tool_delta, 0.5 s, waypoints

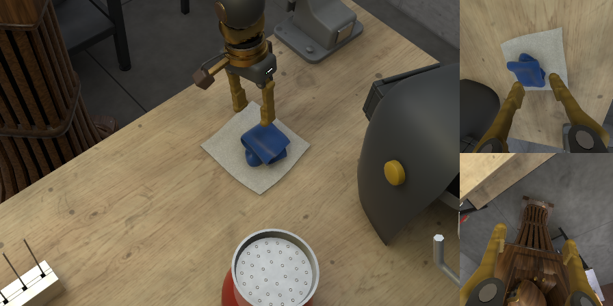R -460 552 604, 0 100 0, -100 0 6, 100. L 72 721 570, 17 97 -15, -72 23 65, 46. Camera 1711, 4 83 55, 100 -4 0

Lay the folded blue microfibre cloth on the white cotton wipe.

R500500500 L498505552501500500500
